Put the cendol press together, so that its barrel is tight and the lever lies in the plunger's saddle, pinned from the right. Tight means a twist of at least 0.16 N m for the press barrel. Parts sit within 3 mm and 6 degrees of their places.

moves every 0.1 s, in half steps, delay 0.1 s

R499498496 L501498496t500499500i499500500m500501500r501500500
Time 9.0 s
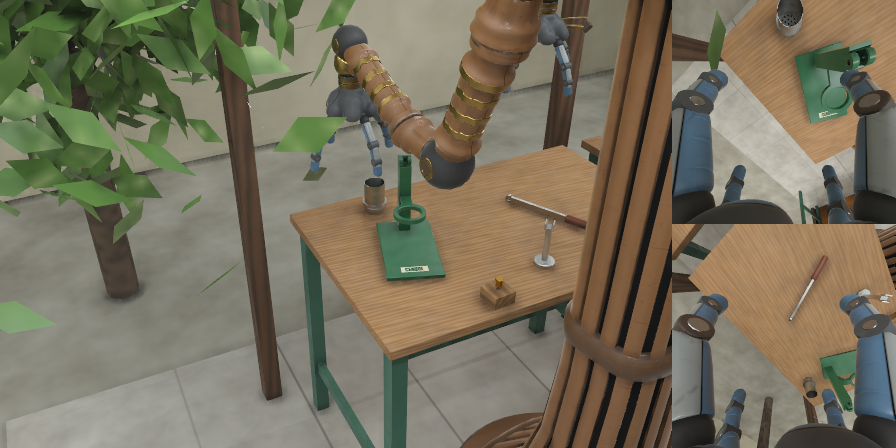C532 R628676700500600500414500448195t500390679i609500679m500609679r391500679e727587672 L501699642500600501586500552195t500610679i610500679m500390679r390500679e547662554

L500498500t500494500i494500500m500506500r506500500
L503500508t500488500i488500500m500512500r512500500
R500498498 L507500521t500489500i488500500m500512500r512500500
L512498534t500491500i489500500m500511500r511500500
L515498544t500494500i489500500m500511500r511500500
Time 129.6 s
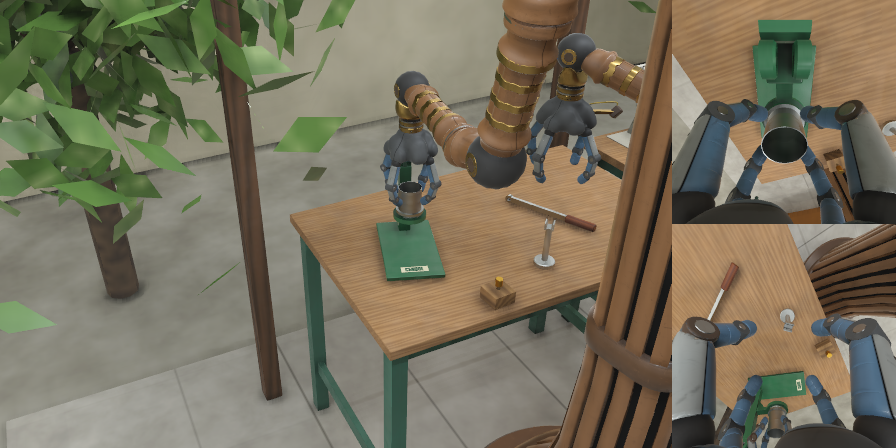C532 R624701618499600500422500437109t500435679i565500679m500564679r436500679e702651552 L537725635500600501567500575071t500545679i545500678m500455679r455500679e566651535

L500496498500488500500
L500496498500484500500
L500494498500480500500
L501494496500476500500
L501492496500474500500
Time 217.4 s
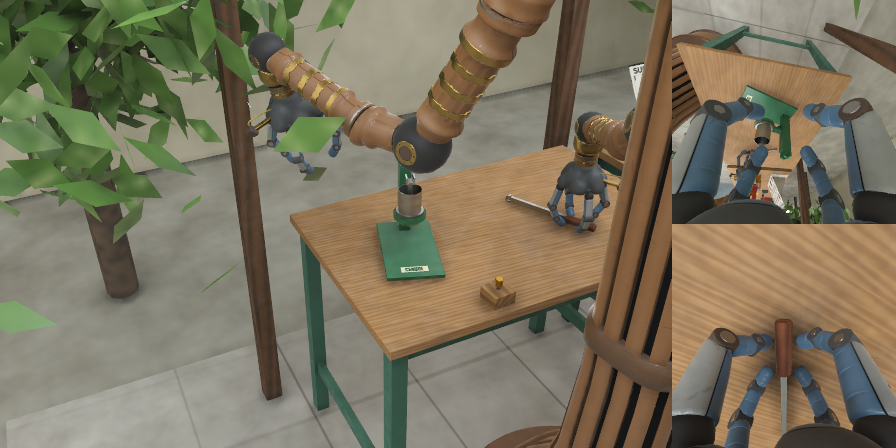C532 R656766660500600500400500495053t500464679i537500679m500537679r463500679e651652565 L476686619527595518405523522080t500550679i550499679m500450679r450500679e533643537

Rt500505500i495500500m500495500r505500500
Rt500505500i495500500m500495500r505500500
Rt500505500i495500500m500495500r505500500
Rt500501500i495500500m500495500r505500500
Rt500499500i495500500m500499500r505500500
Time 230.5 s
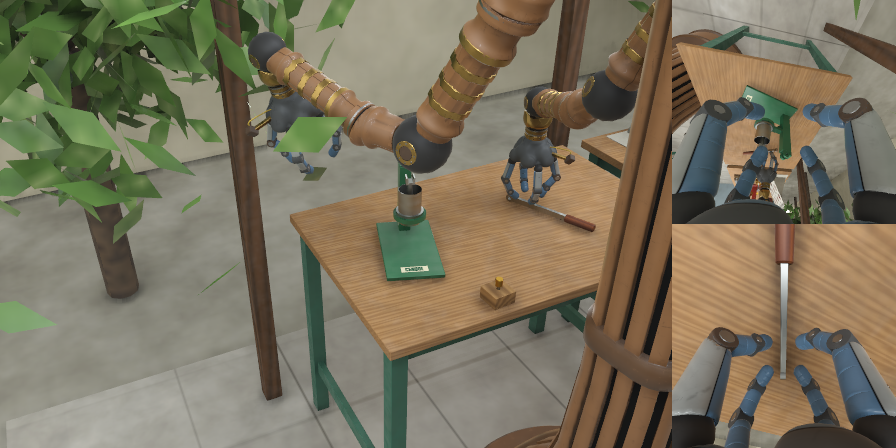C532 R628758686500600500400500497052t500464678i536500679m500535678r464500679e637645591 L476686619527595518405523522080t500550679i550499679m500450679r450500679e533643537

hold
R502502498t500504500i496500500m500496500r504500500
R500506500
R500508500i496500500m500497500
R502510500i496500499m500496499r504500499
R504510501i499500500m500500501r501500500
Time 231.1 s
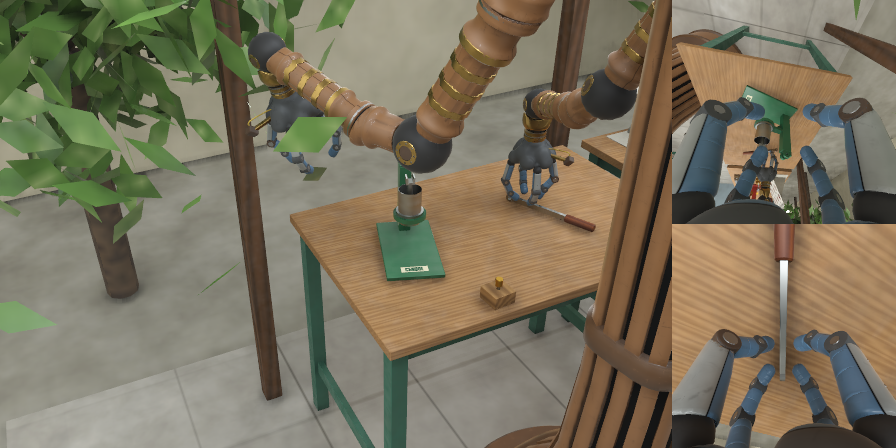C532 R628760687500600500400500497045t500467678i532500679m500532679r467500679e637645592 L476686619527595518405523522080t500550679i550499679m500450679r450500679e533643537

R502508498t500502500i496500499m500497499r504500499e490492517
R502506498t500501500i501500500m500501500r499500500
R502506498m500501500
R502506498
R502506498
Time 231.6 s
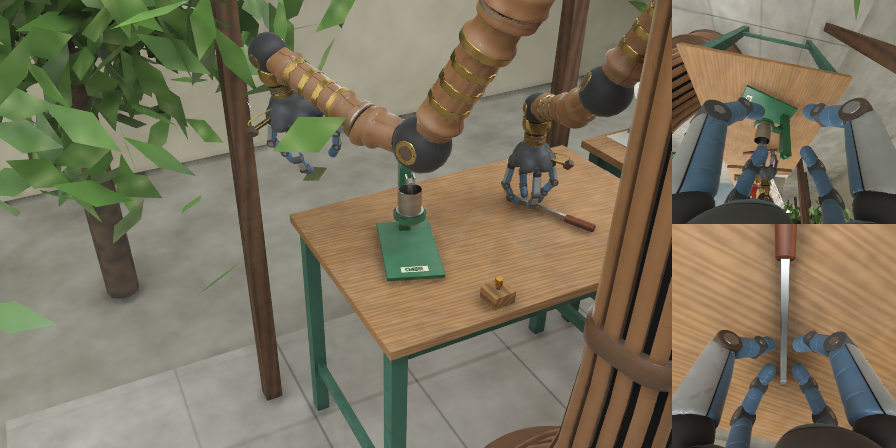C532 R628762687500600500400500497043t500469678i531500678m500531678r468500678e636644594 L476686619527595518405523522080t500550679i550499679m500450679r450500679e533643537

R502508498
R502508498
R502506498
R502506498
R502506498
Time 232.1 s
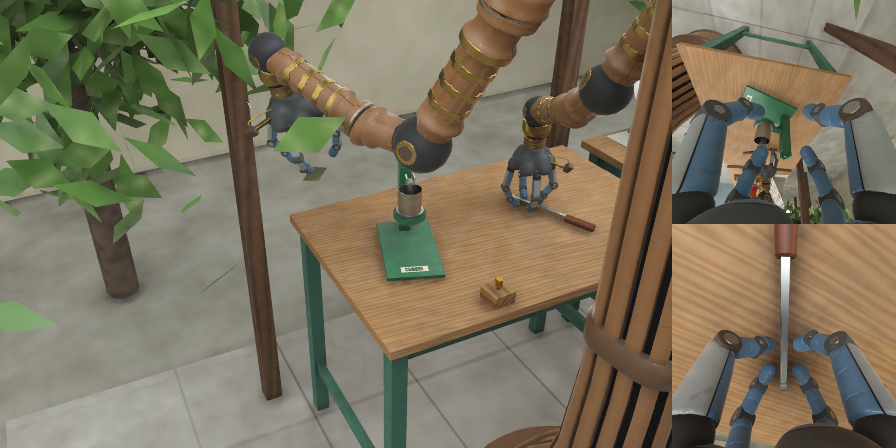C532 R628765687500600500400500497043t500469678i532500679m500532679r468500678e636643596 L476686619527595518405523522080t500550679i550499679m500450679r450500679e533643537

hold
hold
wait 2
Rt500504500i496500500m500496500r504500500
hold
Ri496500500m500495500r504500500
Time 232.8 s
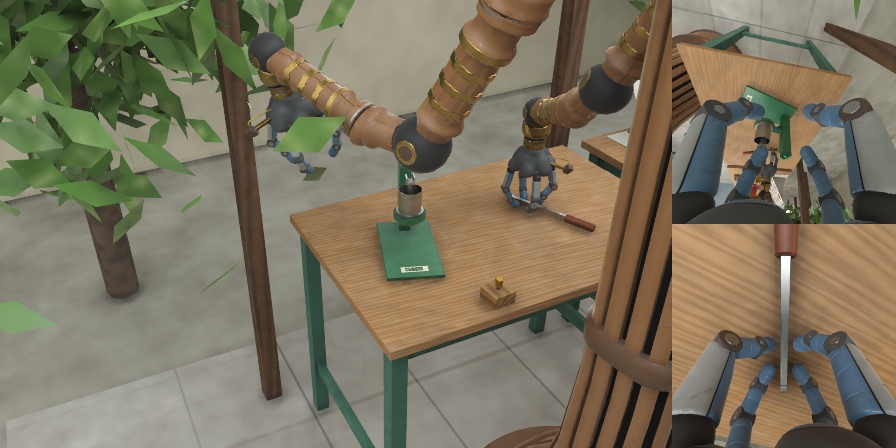C532 R628766687500600500400500497040t500470678i531500679m500530679r469500679e636643596 L476686619527595518405523522080t500550679i550499679m500450679r450500679e533643537

Rt500504500i495500500m500495500r504500500
Rm500495500r504500500
Rt500504500i495500500m500495500r504500500
Rt500504500i495500500m500495500r505500500
Rt500504500i495500500m500495500r504500500
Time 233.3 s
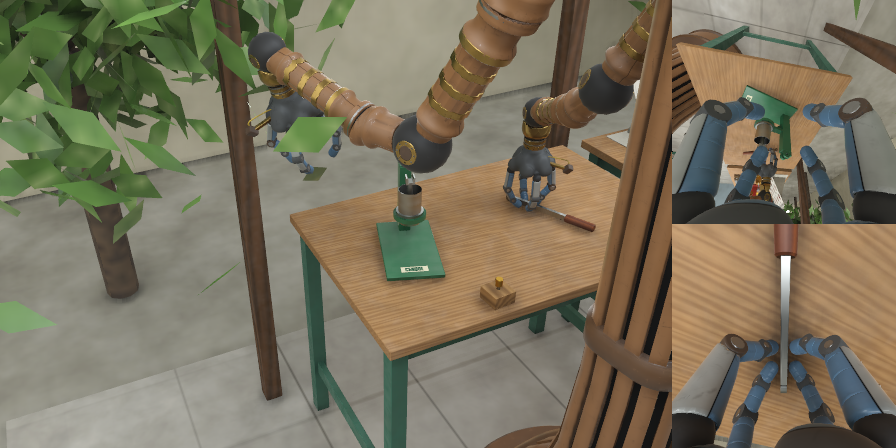C532 R628766687500600500400500497028t500476678i524500679m500523679r475500679e636643596 L476686619527595518405523522080t500550679i550499679m500450679r450500679e533643537

Rt500504500i495500500m500495500r505500500
Rt500504500i495500500m500495500r505500500
Rt500504501i495500500m500494500r505500500
Rt500499500i500500499m500499499r505500500
Rt500502498i495500497m499495497r504501498
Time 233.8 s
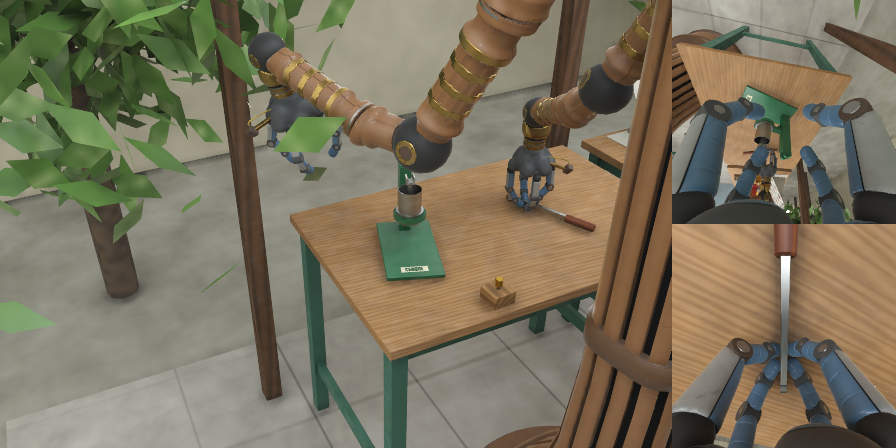C532 R628766687500600500400500497017t500481679i519500680m501518680r481499679e636643596 L476686619527595518405523522080t500550679i550499679m500450679r450500679e533643537

Rt500507495i487499493m499488492r511501493
Rt500513493i481499490m499480489r517501489
Rt500513493i480499489m499479488r519501488
Rt500510495i486497492m497485492r514503492
Rt500508496i490496494m496489494r509505495
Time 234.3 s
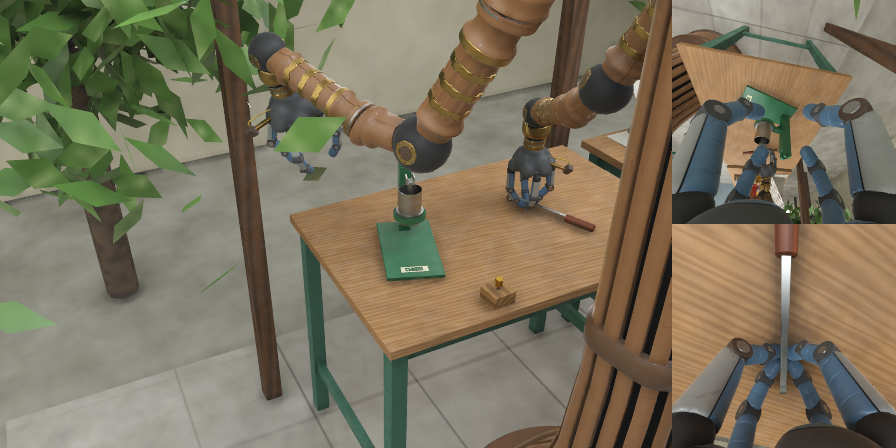C532 R628766687500600500400500497011t500483677i515502677m503514677r486497676e636643596 L476686619527595518405523522080t500550679i550499679m500450679r450500679e533643537

Ri490495494r508506496
R502494496i490494494
Rm495489494
Ri489493494r509507495
R500498498
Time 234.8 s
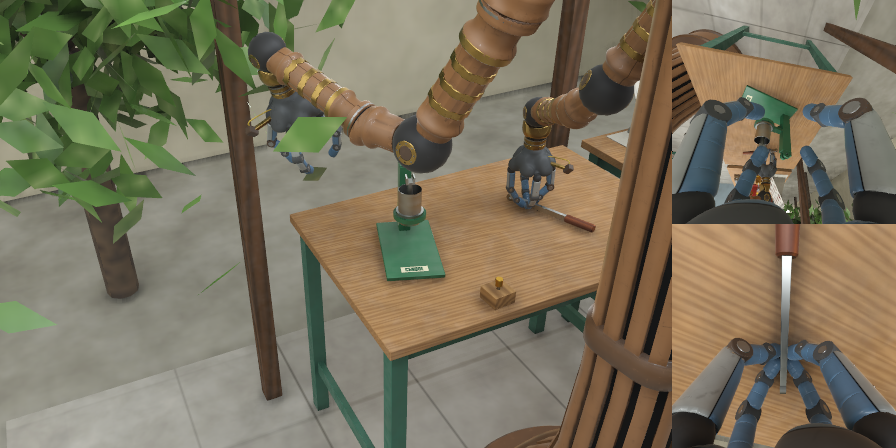C532 R628765687500600500400500497012t500483678i515502677m502514677r485497677e636644596 L476686619527595518405523522080t500550679i550499679m500450679r450500679e533643537

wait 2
R502494498i489492494m494489494r508508495
R502492498
R502492498t500509495i489491494r508509495
R502490498
R502488498r508510496
